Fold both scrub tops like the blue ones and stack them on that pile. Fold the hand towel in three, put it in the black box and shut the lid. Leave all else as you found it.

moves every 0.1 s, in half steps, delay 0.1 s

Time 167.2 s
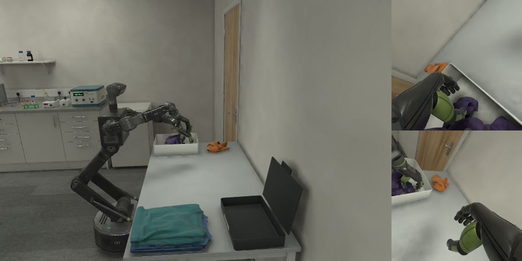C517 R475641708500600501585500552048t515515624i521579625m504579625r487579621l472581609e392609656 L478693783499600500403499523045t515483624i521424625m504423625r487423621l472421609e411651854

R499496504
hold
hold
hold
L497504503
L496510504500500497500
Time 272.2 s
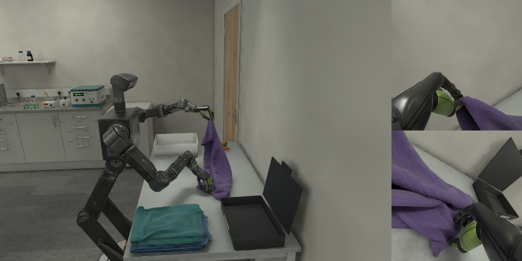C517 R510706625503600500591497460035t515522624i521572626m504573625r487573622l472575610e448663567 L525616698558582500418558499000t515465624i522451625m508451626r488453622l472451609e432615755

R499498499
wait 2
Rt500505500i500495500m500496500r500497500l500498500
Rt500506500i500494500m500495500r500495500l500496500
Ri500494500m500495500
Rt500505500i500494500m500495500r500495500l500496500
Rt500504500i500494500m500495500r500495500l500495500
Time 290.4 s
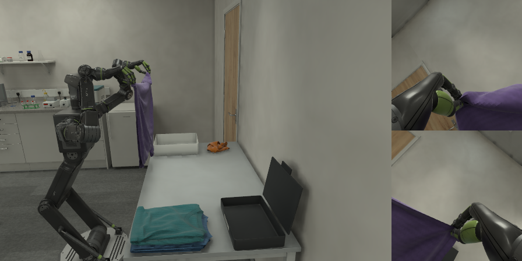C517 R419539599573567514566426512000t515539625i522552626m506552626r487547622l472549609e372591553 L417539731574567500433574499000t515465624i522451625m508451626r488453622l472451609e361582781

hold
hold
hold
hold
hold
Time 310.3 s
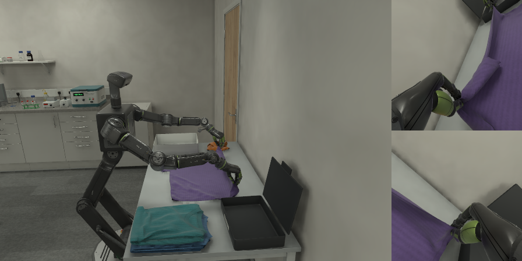C517 R553686604519598503597481515000t515539625i522552626m506552626r487547622l472549609e446642584 L544681737524597501426518565000t515465624i522451625m508451626r488453622l472451609e441633757

R480500501500502497500 L474500498507530498500
R479500499501502496500 L473502499510532498500
R477502498501502496500e484510479 L473502499510530498500
R480500498 L479498499506524500500
R486500500 L484498499503518500500
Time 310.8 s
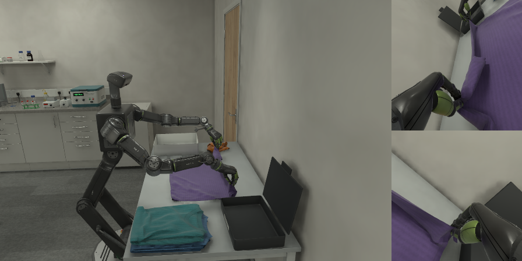C517 R548687603522597503597478513000t515539625i522552626m506552626r487547622l472549609e440647579 L538682737526597501447513584000t516465624i522451625m508451626r488453622l472451609e440634758

R492498500
R496498499500502500500
R497498500
hold
hold
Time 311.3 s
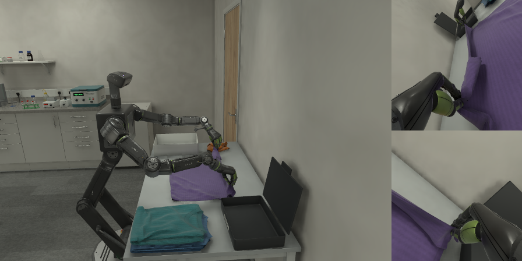C517 R547687604522597503597478512000t515539625i522552626m506552626r487547622l472549609e439648577 L537682737525597501452512587000t516465624i522451625m508451626r488453622l472451609e441633758

hold
hold
hold
hold
hold
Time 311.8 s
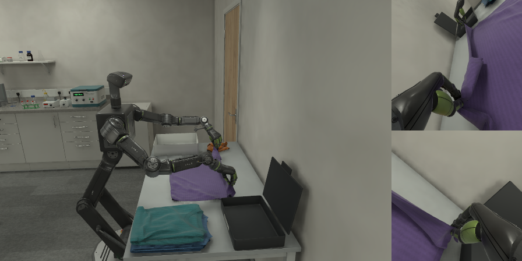C517 R547687604522597503597478512000t515539625i522552626m506552626r487547622l472549609e439648577 L537682737525597501451512587000t516465624i522451625m508451626r488453622l472451609e441633758

hold
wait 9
R487502499500500497500 L486502500500498500500e489500514
R476508499501502496500 L473510499499494499500
R465516500501504493500 L460518501499488499500
R460518501501504490500 L453524497496484499500
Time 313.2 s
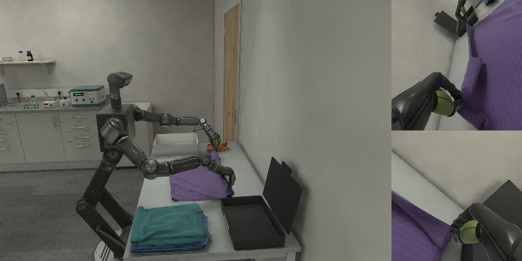C517 R544688604524597503596476511000t515539625i522552626m506552626r487547622l472549609e437650576 L534684736526597501449513585000t516465624i522451625m508451626r488453622l472451609e438634762

R459526500501504490500 L453530500494482497500
R462528500501504493500 L459534500494482497500
R465530500501504493500 L463538498494480495500
R469530501501504493500 L467540497494480495500
R477526501 L473534499494484495500
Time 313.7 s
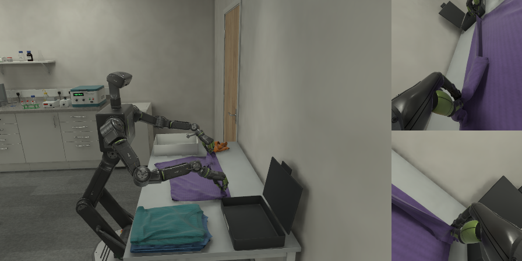C517 R534696604532595503594468507000t515539625i522552626m506552626r487547622l472549609e426658572 L523693736529596501435518574000t515465624i522451625m508451626r488453622l472451609e424642773

R484518502500502497500 L482524499496490496500
R492508500 L490514499499494499500
hold
hold
L496498499
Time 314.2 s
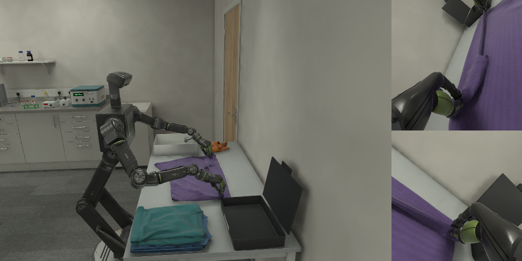C517 R532700604534594503594466506000t515539625i522552626m506552626r487547622l472549609e422662572 L520698736531595501430522568000t515465624i522451625m508451626r488453622l472451609e419645775

hold
hold
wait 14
R504492498 L506488500500498500500
R513484498500498503500 L514478500500496503500
R523476499 L525468499497494506500
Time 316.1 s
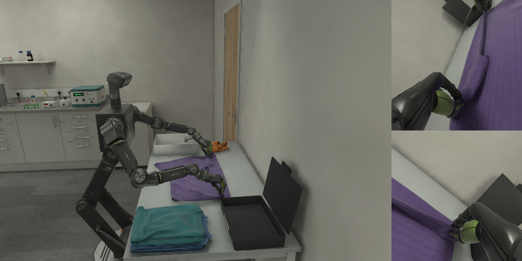C517 R533699604534594503594466506000t515539625i522552626m506552626r487547622l472549609e422661572 L521697736530595501430521568000t515465624i522451625m508451626r488453622l472451609e419644775

R530474498500498506500 L533464501497492509500
R535478498499496507500 L541466503497490511500
R541480497499496507500 L547472503497490511500
R541488500499498507500 L550484500496486507500
R541492500500498506500 L550494500497482503500
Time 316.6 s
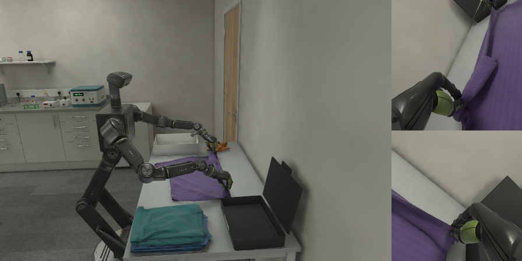C517 R542694603528596503596472509000t515539625i522552626m506552626r487547622l472549609e432655574 L532690737521598501423516561000t515465624i522451625m508451626r488453622l472451609e429640769

R542496499499498504500 L550500500497482500500
R544498500499500504500 L550498503497484500500
R545500502500500503500 L548498502496482502500
R540502502500500503500 L545498502497480500500
R518504501 L521504501499480499500
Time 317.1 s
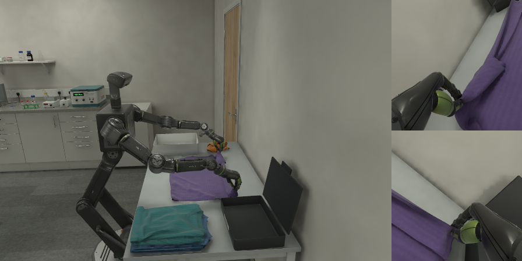C517 R555694603523597503597476510000t515539625i522552626m506552626r487547622l472549609e444646585 L546690737519598500413517547000t515465624i522451625m508451626r488453622l472451609e441637755

R493506499500500497500 L492506500497482494500
R470508497500502492500 L463512501498486490500e459524552
R456506497501502490500 L449512499498490490500
R452510498501504490500 L445516497498494490500
R455516498501504493500 L446522496500496489500
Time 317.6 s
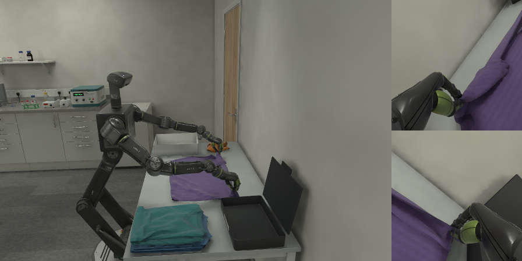C517 R551697603528596503596472509000t515539625i522552626m506552626r487547622l472549609e441649583 L541694737525597501409523535000t515465624i522451625m508451626r488453622l472451609e435640761

R460520498501504493500 L449526496500496489500
R463520498501504493500 L455526496497496489500
R470516499501502493500 L465522497497498492500
R477510501e481512491 L474514498500498494500
R487504499500502497500e494502495 L486506498
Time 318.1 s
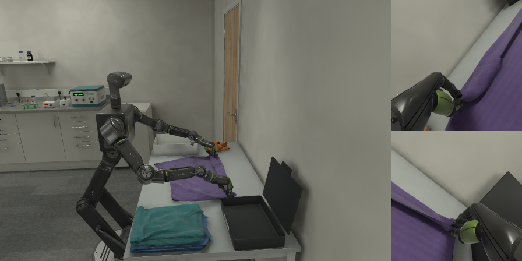C517 R542701603534594503594466506000t515539625i522552626m506552626r487547622l472549609e430659578 L531700737533594501411531532000t515465624i522451625m508451626r488453622l472451609e422648769

hold
hold
hold
hold
hold
hold
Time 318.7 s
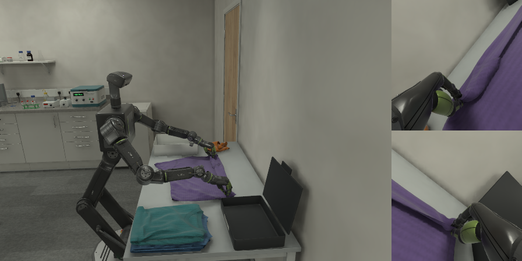C517 R541702603535594503593465505000t515539625i522552626m506552626r487547622l472549609e429659577 L529701737534594501411532531000t515465624i522451625m508451626r488453622l472451609e421649770

R496498499 L497498500499500499500
R486500500 L494500500499496499500
R477502501500498503500 L492502500497490500500
R473504502 L491502497494490500500
R473502502 L491502497494490500500
R482500502 L493502499
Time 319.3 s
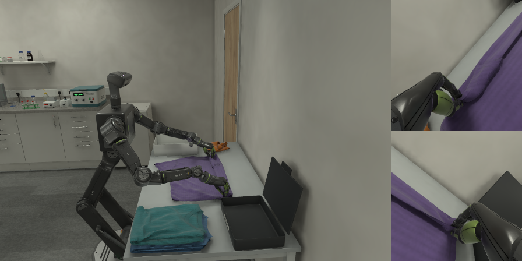C517 R536703603534594503594466506000t515539625i522552626m506552626r487547622l472549609e426660575 L528702737535594500409533525000t515465624i522451625m508451626r488453622l472451609e419652769

L496500499
R497498500
hold
hold
Rt505540478i497475488m499489494r500501500l500501500 Lt505461480i496522489m497511494
Rt503525488i498488494m499498497r499509501l498507501 Lt503475489i498509496m497503497r499492501l498493501
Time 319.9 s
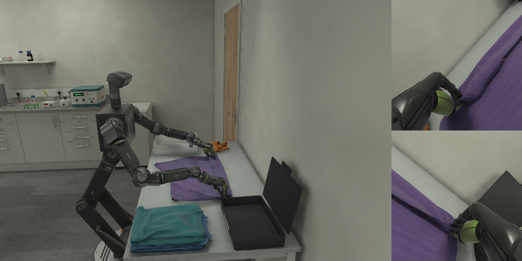C517 R535703603534594503594466506000t515539625i522552626m506552626r487547622l472549609e424661574 L528702736534594500409533523000t515465624i522451625m508451626r488453622l472451609e418653768

Rt500497498i500509500m498512500r499521501l498521502 Lt501500498i499488500m497486500r499481501l498482502
Rt500479500i500521500m498518500r498530501l501528500 Lt500516500i500478501m498476500r499473500l500473500
Rt500475500i500524499m499523500r500521500l502522499 Lt501520500i500474500m498479500r501481500
Ri500519499r502511499 Lt500520501i500480499m499484499r501491499
Rt500492499i500508499m500508500r502503499l501504499 Lt500508500r501494499l501495499
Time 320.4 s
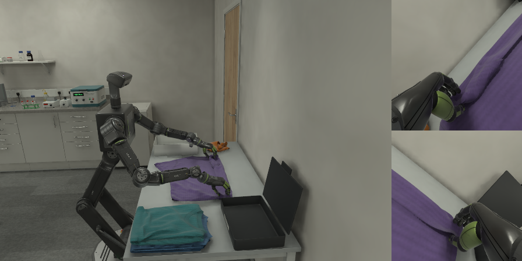C517 R535703603534594503594466506037t515521625i521572626m504572625r486575623l472576610e424661574 L528702737534594500409533523035t515479624i521429626m505429625r487427622l471425610e418653768

Rt500499500r501501499 Li500497500m500496500r500496499
Ll501498500
Lt500499500
hold
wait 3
R497500500499500510500 L496498499499494510500
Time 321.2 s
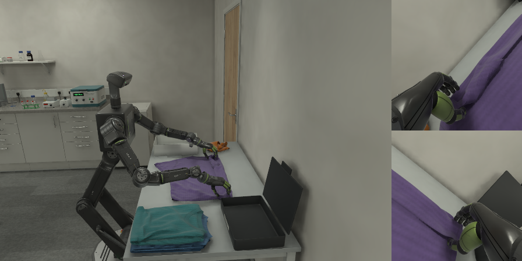C517 R535703603534594503594466506045t515517625i521577625m504577625r487577622l473579609e424661574 L528702737534594501409533523045t515483624i521423626m504423625r488423621l473421609e418653768

R494500503498500520500 L496500499496488521500
R492500503498500526500 L493498499495488526500
R486500503498500526500 L487500499495488526500
R480498503498500526500 L482498499498488526500
R475498504498500526500 L476496496498488526500
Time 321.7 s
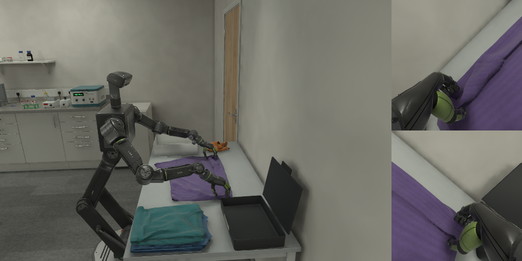C517 R532704604515599501599485507045t515517625i521577625m504577625r487577622l473579609e429657574 L525703736515599500402515513045t515483624i521423626m504423625r488423621l473421609e422651767

R466498504498500523500 L469494495499490524500
R460496504499500521500 L463494498502492521500e507486507
R458492504499502516500 L459490500502496516500
R459486503500500511500 L459486500500498511500
R463476501499500507500 L463478498500498506500
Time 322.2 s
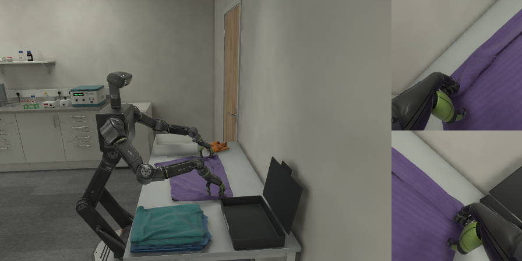C517 R522704605497600500600503506045t515517625i521577625m504577625r487577622l473579609e430655573 L516702736497600501400497506045t515483624i521423626m504423625r488423621l473421609e423648768

R470466502 L470470499500498503500
R475458501 L476464499
R480460501 L482464499
R489472500 L489476497
L496490499
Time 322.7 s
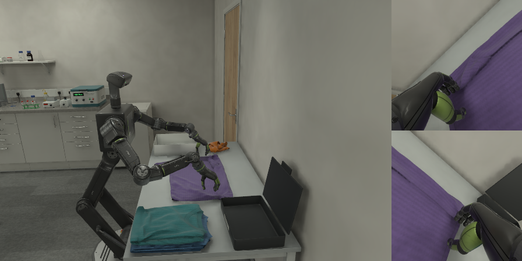C517 R516695605495600499600505506045t515517625i521577625m504577625r487577622l473579609e427654568 L509694736495600500400495505045t515483624i521423626m504423625r488423621l473421609e419646773

hold
hold
hold
hold
R490478499501494499500 L492476500500508500500
R483456500500488497500 L484454499500514497500
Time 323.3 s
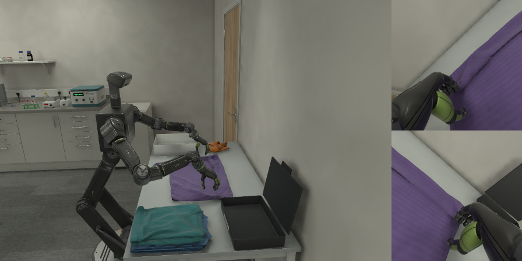C517 R516694606495600499600505506045t515517625i521577625m504577625r487577622l473579609e427654568 L509694736495600500400495505045t515483624i521423626m504423625r488423621l473421609e419645774

R473430499501480496500 L476430499498522496500
R466412501501474496500 L470414499498528496500
R463402501501472496500 L469404501498530496500
R463404501501472496500 L469404501498530496500
R470420499503478497500 L475422501500526497500
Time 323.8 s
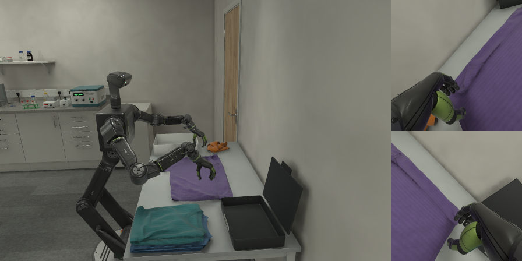C517 R509676606498600499597502525045t515517625i521577625m504577625r487577622l473579609e425648560 L503675736498600501403498525045t515483624i521423626m504423625r488423621l473421609e416638781

R477444498501484499500 L483446500499518499500
R487470499 L492472500499510499500
R494488500 L496490502500504500500
hold
L499498499
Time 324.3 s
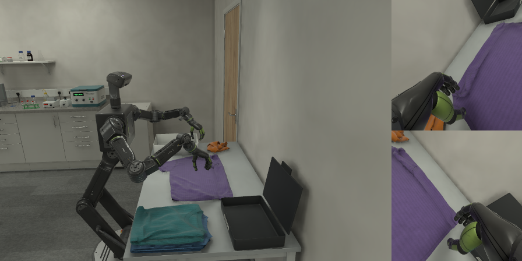C517 R504664606500600500593500537045t515517625i521577625m504577625r487577622l473579609e424643555 L500663736501600500408500539045t515483624i521423626m504423625r488423621l473421609e414633784

hold
hold
B496500500
B485499500
B471498500
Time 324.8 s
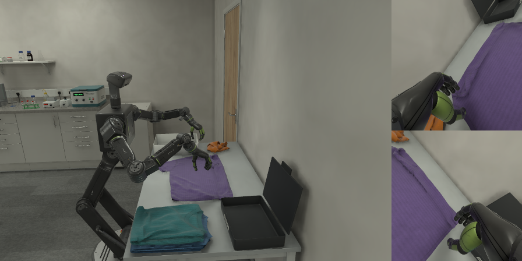C517 R504664606500600500593500536045t515517625i521577625m504577625r487577622l473579609e424643555 L499664736500600500408500539045t515483624i521423626m504423625r488423621l473421609e414633784

R487494499501498499500 B457498500
R486492498 B447498499
B443498499
B444497500
B450497500
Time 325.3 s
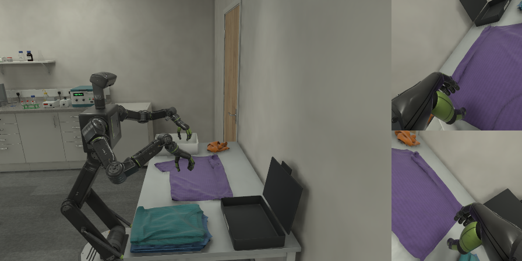C517 R476663604501600501593499537045t515517625i521577625m504577625r487577622l473579609e400643553 L472662733501600501408500539045t515483624i521423626m504423625r488423621l473421609e390632783

B461498500
B475499500
hold
hold
hold
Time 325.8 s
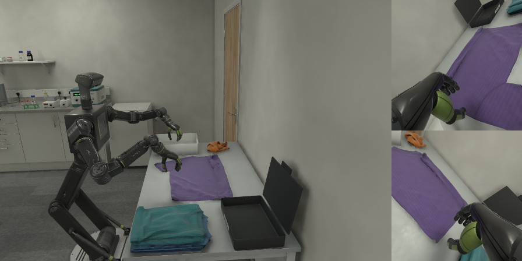C517 R462663602501600501593499537045t515517625i521577625m504577625r487577622l473579609e383643552 L457663732501600500408500539045t515483624i521423626m504423625r488423621l473421609e373633781

hold
hold
hold
hold
hold
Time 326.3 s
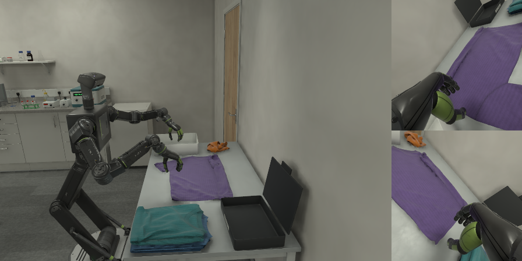C517 R463663602500600501593499537045t515517625i521577625m504577625r487577622l473579609e383643552 L458663732500600500408500539045t515483624i521423626m504423625r488423621l473421609e373633781

hold
hold
R497504500500502500500 L481504493500496500500
R497510500500504500500 L464510485500492500500
R497520500501506499500 L448522479500488497500
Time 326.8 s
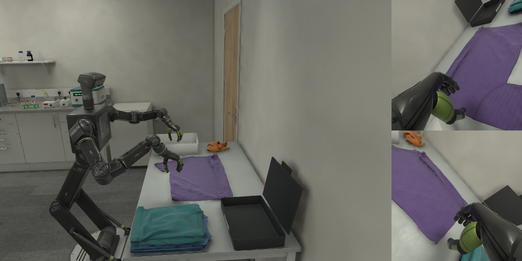C517 R463665602500600501593500536045t515517625i521577625m504577625r487577622l473579609e383643552 L457664731500600500407500537045t515483624i521423626m504423625r488423621l473421609e373633781

R500528500500506497500 L440530473500484497500
R501536501500508497500 L438538469499482499500
R501544501501510499500 L440544471500482500500
R501548501501510499500 L441550472500482500500
R501548501499508499500 L441552475499480499500
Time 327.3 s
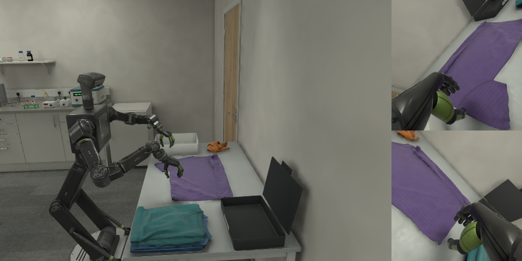C517 R464673603501600501595498530045t515517625i521577625m504577625r487577622l473579609e380647553 L443673725502600500403501525045t515483624i521423626m504423625r488423621l473421609e364636784

R500550500499508499500 L444556477499480499500
R500554500500510497500 L448558479500480500500
R499562501501510499500 L454562481500482500500
R497568500501508499500 L461564483500484500500
R497572500500508500500 L466568487500488500500
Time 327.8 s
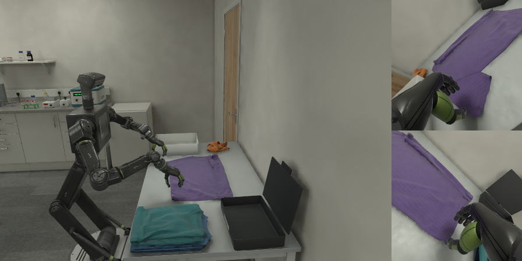C517 R465690603502600501598497521045t515517625i521577625m504577625r487577622l473579609e377653556 L428690719503600500400503505045t515483624i521423626m504423625r488423621l473421609e357644783

R497570503500506500500 L471568489500490500500
R499558501499504499500 L479556494500492500500
R497542500499504499500 L486540495500494500500
R499520499 L493520499
hold
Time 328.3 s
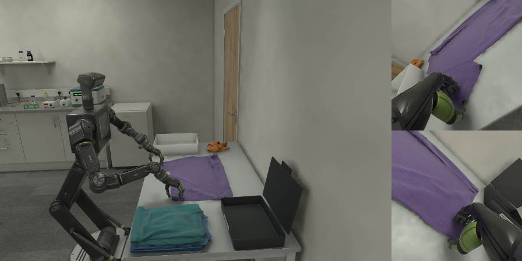C517 R464705603503600501599497516045t515517625i521577625m504577625r487577622l473579609e373659559 L423705717503600500400503497045t515483624i521423626m504423625r488423621l473421609e351652779

hold
L499498499
R497498500
R497502500 L507502498e510500498
R496504502 L513504498
hold
L501498499
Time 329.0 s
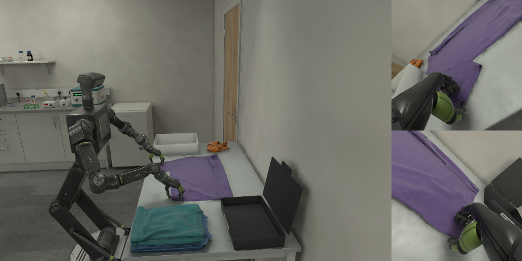C517 R464706603503600501599497516045t515517625i521577625m504577625r487577622l473579609e373660560 L424706716503600500400503497045t515483624i521423626m504423625r488423621l473421609e353653778

hold
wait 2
R499500499 L499502501
R499504499 L499506501
R497506500 L497506500
R499506501 L499506499
